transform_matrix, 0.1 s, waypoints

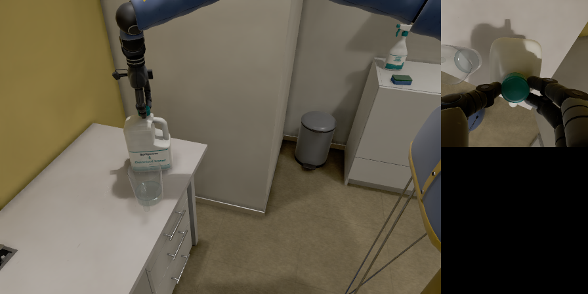R 1029 -270 275, 0 0 -100, 39 -92 0, 36, tips 0 -31 176, 15 29 177, -15 27 177. Camera 462 630 923, 22 -74 -63, -96 -29 0
matrix: 0.919 0.395 0.003 1.029 0.395 -0.919 -0.001 -0.270 0.002 0.003 -1.000 0.275; gripper: 0.036; thumb: 0.000 -0.031 0.176; index: 0.015 0.029 0.177; middle: -0.015 0.027 0.177

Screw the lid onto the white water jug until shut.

matrix: 0.919 0.395 0.000 1.028 0.395 -0.919 0.000 -0.271 0.000 0.000 -1.000 0.273; gripper: 0.021; thumb: 0.000 -0.003 0.165; index: 0.015 0.007 0.171; middle: -0.015 0.007 0.170
